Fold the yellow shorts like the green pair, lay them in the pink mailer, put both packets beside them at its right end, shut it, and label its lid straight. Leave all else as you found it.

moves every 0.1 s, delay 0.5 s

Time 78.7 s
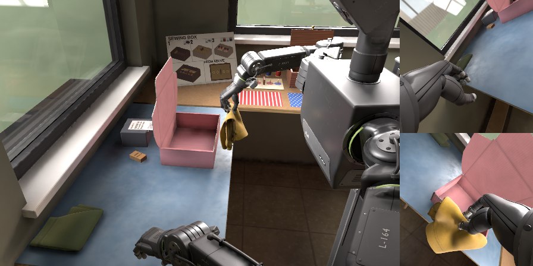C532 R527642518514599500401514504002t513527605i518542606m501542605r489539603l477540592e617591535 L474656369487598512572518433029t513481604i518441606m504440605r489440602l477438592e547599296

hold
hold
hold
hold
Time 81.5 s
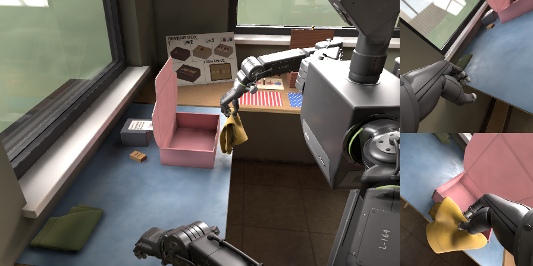C532 R528646517514599500401514504002t513527605i518542606m501542605r489539603l477540592e617591535 L474656369487598512572518433029t513481604i518441606m504440605r489440602l477438592e547600296

hold
hold
hold
hold
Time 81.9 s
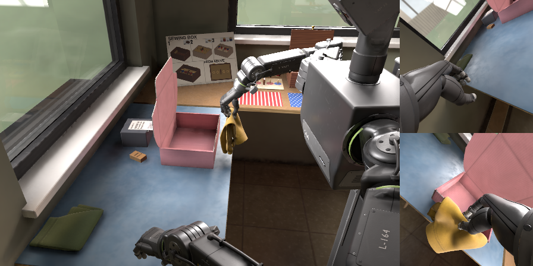C532 R528646517514599500401514504002t513527605i518542606m501542605r489539603l477540592e617591535 L474656369487598512572518433029t513481604i518441606m504440605r489440602l477438592e547600296

hold
hold
hold
hold
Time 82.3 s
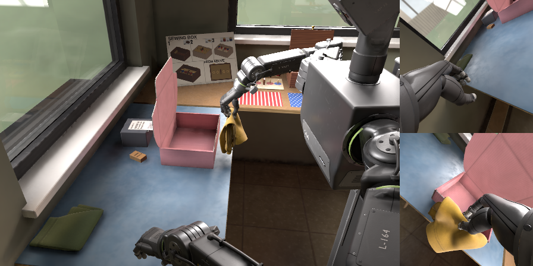C532 R528646517514599500401514504002t513527605i518542606m501542605r489539603l477540592e617591535 L474656369487598512572518433029t513481604i518441606m504440605r489440602l477438592e547600296

hold
R499500500
R497502501
R494504501499500500500
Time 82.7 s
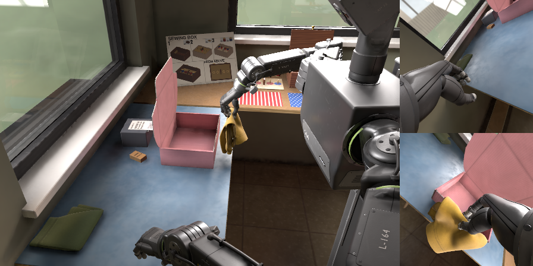C532 R528646518514599500401514504002t513527605i518542606m501542605r489539603l477540592e617591535 L474656369487598512572518433029t513481604i518441606m504440605r489440602l477438592e547600296

R492506502
R489507502
R487508503
R484509503
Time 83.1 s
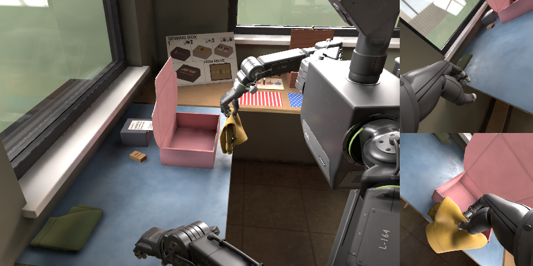C532 R527646518514599500401514504002t513527605i518542606m501542605r489539603l477540592e617591535 L474656369487598512572518433029t513481604i518441606m504440605r489440602l477438592e547600296

R481511503
R479513503500501500500
R478515503e473503508
R477515503500501501500
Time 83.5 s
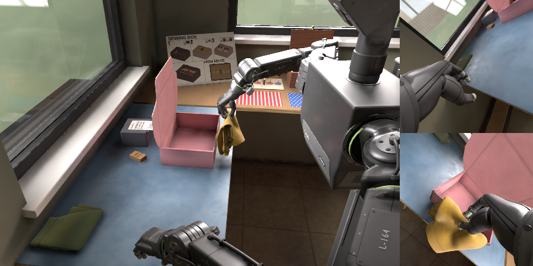C532 R525648518514599499401514504002t513527605i518542606m501542605r489539603l477540592e614591537 L474656369487598512572518433029t513481604i518441606m504440605r489440602l477438592e547600296

R477515503500502502500
R477514504
R477513504501502502500
R477512504501502503500
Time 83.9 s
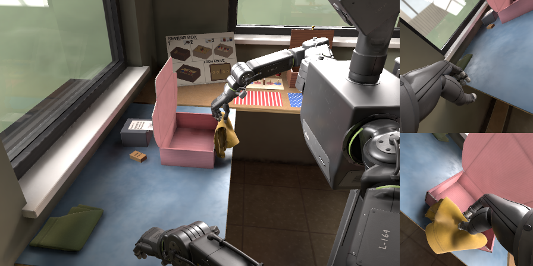C532 R518652519514599499401514504002t513527605i518542606m501542605r489539603l477540592e607590539 L474656369487598512572518433029t513481604i518441606m504440605r489440602l477438592e547600296

R477513504
R477514503500502503500
R478516502
R478518501500502502500
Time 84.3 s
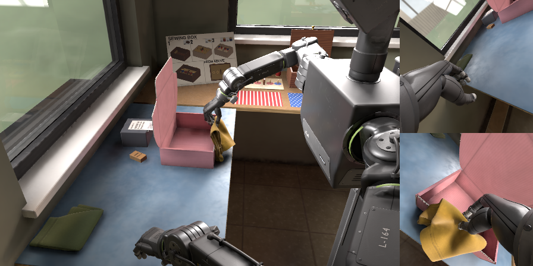C532 R511657521513599498401513506002t513527605i518542606m501542605r489539603l477540592e599591542 L474656369487598512572518433029t513481604i518441606m504440605r489440602l477438592e547599296

R479518501501501502500
R479518502501501503500
R479518503
R478518503500501503500e472502498
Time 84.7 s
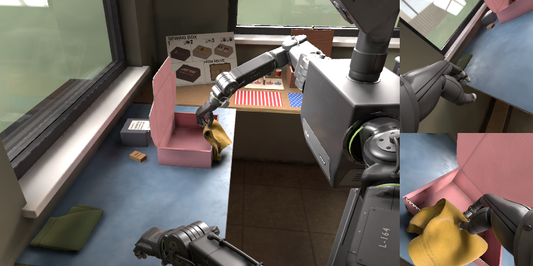C532 R503661522511599499401511507002t513527605i518542606m501542605r489539603l477540592e590590543 L474656369487598512572518433029t513481604i518441606m504440605r489440602l477438592e547599296

R478517503501500504500
R479516503501500506500
R480515503501500507500
R481515503501500508500
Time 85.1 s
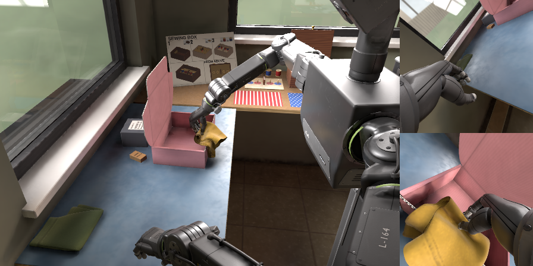C532 R496667522509600499401509509002t513527605i519543606m501542606r489540603l477540592e580588543 L474656369487598512572518433029t513481604i518441606m504440605r489440602l477438592e547599296

R481515502501500509500e481506495
R482513501501500508500
R483511500501500507500
R486508501500500506500
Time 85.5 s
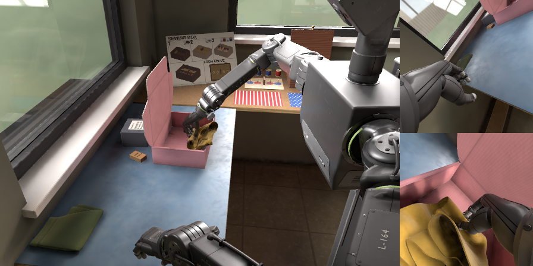C532 R489673524505600499401505509002t513527605i518542606m501542606r489540603l477540592e572589543 L474656369487598512572518433029t513481604i518441606m504440605r489440602l477438592e547600296

R488506501500500505500
R492504501500500504500
R494502501501500504500
hold
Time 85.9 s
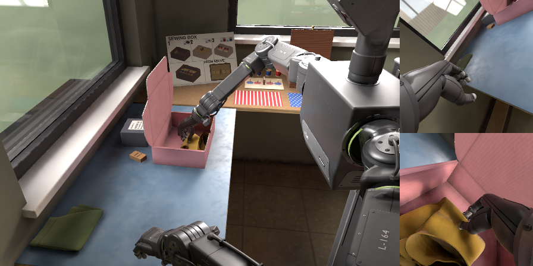C532 R482678524496600500401496509002t513528605i519543606m501542606r489539603l477540592e566590541 L474656369487598512572518433029t513481604i518441606m504440605r489440602l477438592e547600296

R498500500
hold
hold
hold
